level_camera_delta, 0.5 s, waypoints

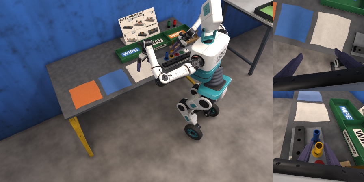R 227 1374 1665, -69 71 -16, -23 0 97, 44. L -43 1245 1355, -16 98 13, 64 0 76, 128. Base. Camera 2264, -6 76 65, 100 8 0

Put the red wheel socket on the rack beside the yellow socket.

R512420518500504500500 L500500500 B500500500
